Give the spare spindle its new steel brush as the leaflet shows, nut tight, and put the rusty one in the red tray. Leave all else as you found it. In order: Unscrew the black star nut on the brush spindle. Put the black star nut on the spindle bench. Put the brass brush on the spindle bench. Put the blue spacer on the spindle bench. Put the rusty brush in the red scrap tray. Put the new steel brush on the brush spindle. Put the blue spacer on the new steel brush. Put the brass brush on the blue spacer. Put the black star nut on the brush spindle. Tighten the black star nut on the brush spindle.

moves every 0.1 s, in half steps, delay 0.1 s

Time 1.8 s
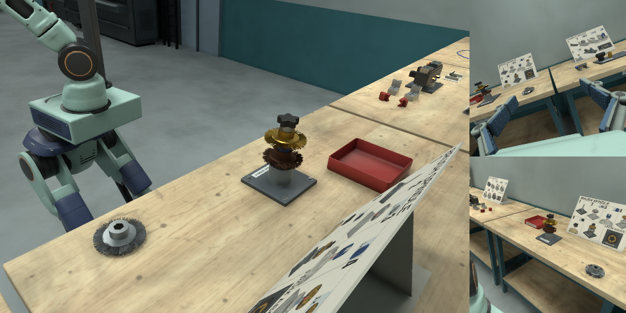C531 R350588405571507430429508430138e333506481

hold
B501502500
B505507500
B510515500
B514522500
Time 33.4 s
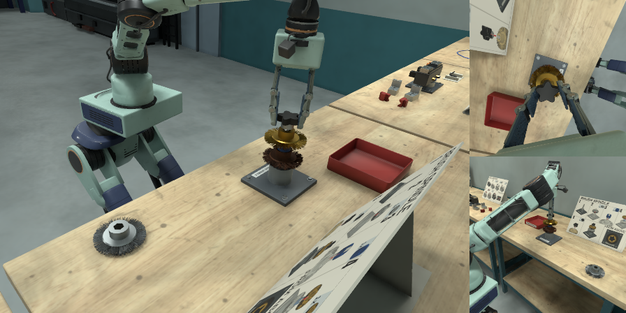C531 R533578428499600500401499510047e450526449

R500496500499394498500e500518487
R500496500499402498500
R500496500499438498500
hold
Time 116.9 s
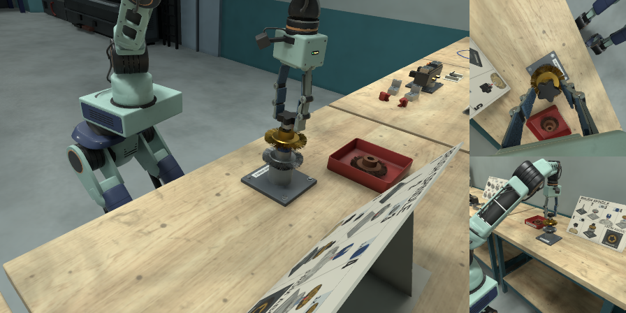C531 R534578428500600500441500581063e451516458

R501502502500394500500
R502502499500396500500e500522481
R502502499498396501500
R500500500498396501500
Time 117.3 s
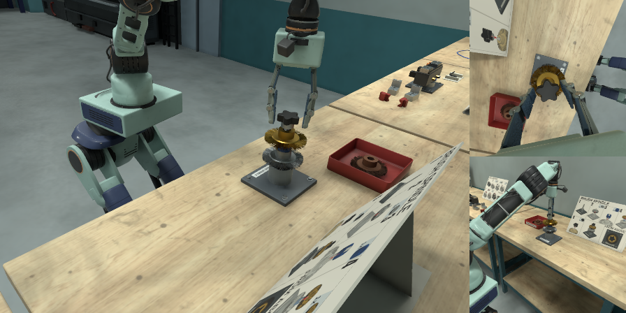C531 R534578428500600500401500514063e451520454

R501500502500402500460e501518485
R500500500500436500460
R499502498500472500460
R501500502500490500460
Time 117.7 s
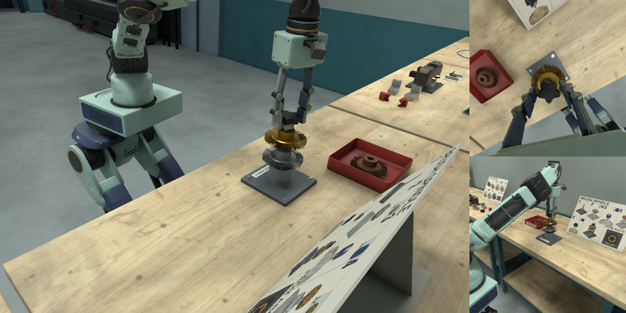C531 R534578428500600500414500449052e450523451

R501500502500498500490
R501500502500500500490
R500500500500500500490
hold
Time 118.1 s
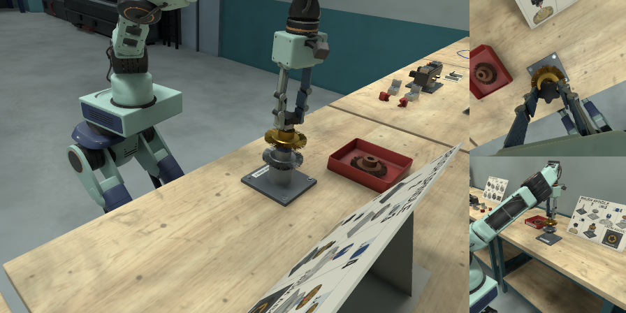C531 R534578428500600500416500445047e450523451

hold
R500500500500544500500
R500500500500590500500e504488511
R500500500500604500500
R500500500500602500500
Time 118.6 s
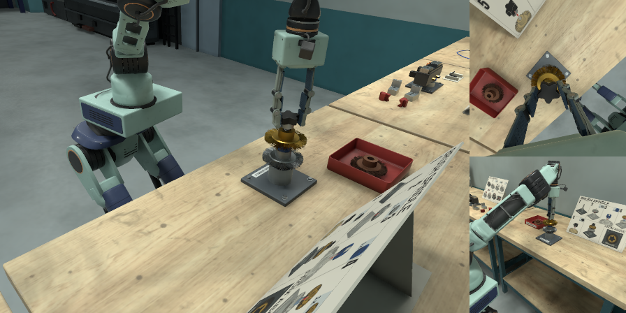C531 R534578427500600500401500486047e451522452

R500500500502604499500
R500500500502606499500e504486511
R500500500500606500500
R502500499500606500500
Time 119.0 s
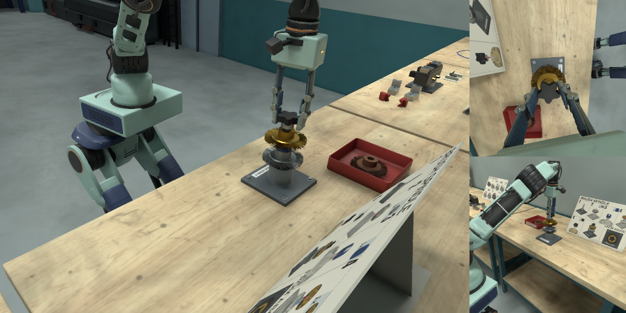C531 R533578427500600500421500562047e451518456

R502500499500604500500
R502500499500604500500e503488514
R502500499500606500500
R502500499499608498500
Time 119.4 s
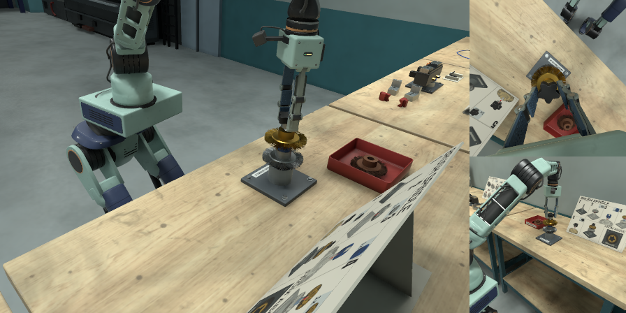C531 R533578427500600500489500599047e452514460

R502500499499608498500
R501500497501606497500e505490515
R501500497499604498500
R501500497499604498500
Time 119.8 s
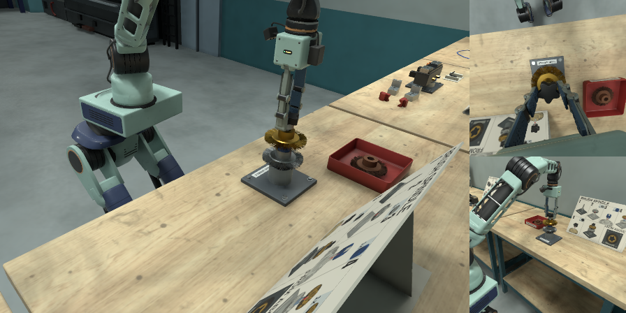C531 R533578428499600500565500576047e453511464

R501500497499606498500e505488513
R501500497499604498500
R499500498499604498500
R499500498499608498500
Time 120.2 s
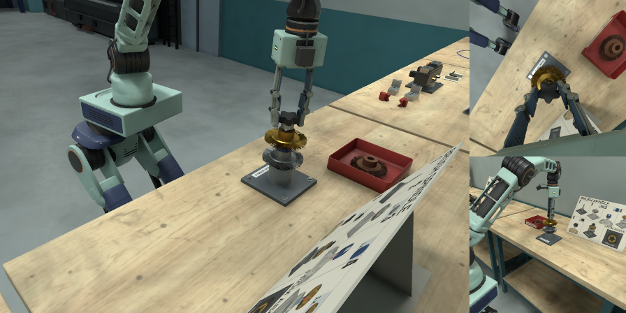C531 R533578428499600500599501517047e455509467

R499500498499606498500
R499500498499606498500e505492515
R499500498497606499500
R499500498498606501500
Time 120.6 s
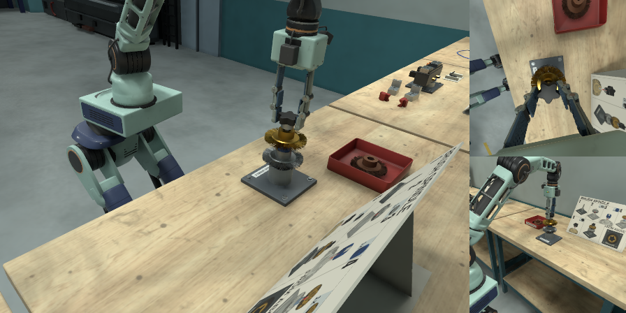C531 R533578428500600501574501432047e457507471

R499500498498606501500
R497500499498606501500e505494513
R497500499498608501500
R497500499498598501500
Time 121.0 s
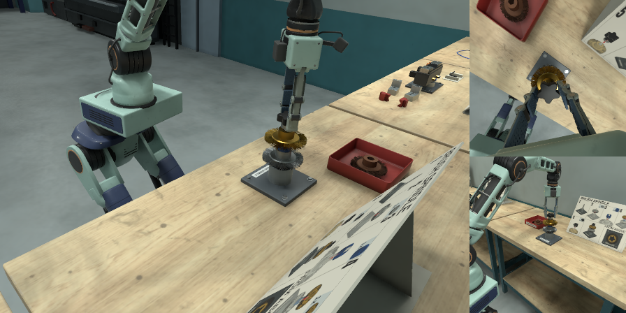C531 R534578428500600501501501400047e459506475

R497500499498558501500
R497500499498522501500
hold
hold
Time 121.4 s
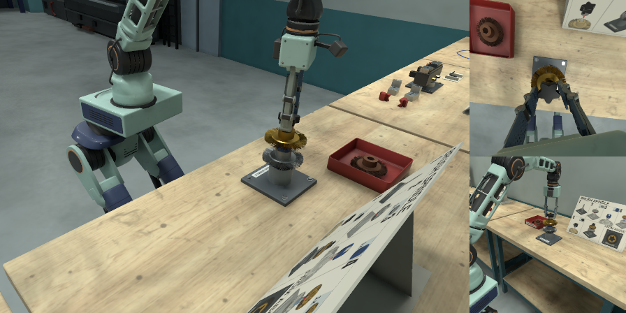C531 R534578428500600500464501407047e461505477

R496500499498498501516
hold
R498500501
hold
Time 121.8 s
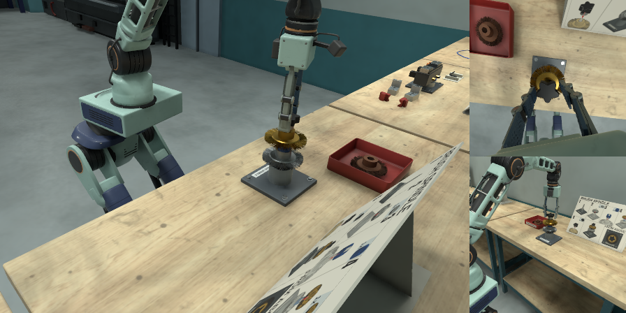C531 R533578428500600500464500407063e460505477

R503500501500492500500
R500500500500454500500
R499500498501414502500
R499500498501398502500e489508481
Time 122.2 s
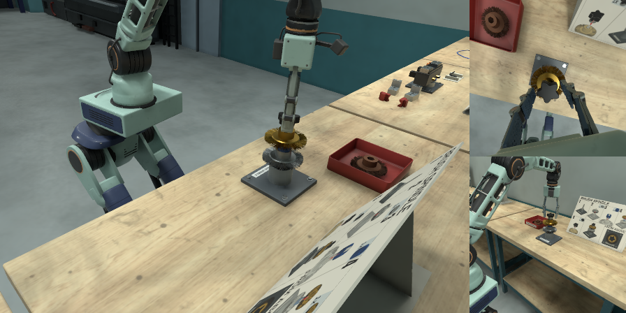C531 R534578428500600500488500401063e460505477

R500500500500396500500
R498500501500394500500
R500500500500396500500
R500502500500398500500
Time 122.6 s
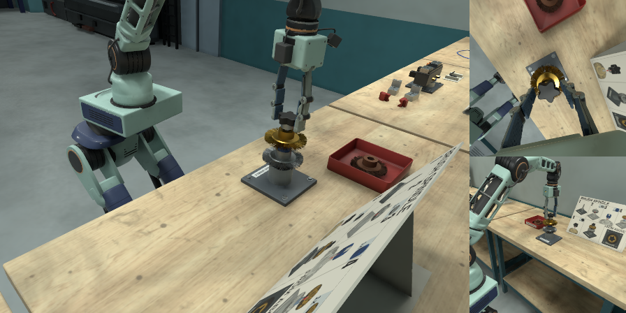C531 R533578428500600500555500417063e458506473

R499500498500396500500e488510479
R500500500500394500500
R499500498500396500500
R501500502501398502500
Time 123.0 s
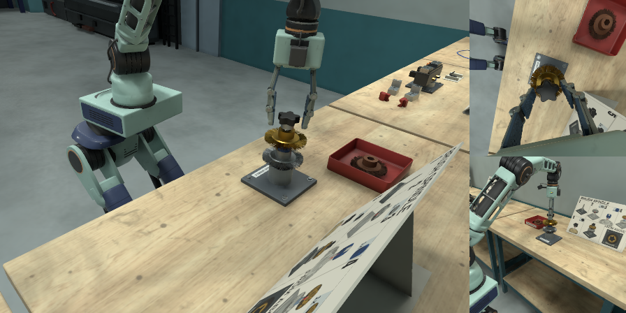C531 R533578428500600500600500491063e456508469

R500500500501394502500e493512479
R499502498500396500500
R499500498500396500500
R500500500500398500500e493514479
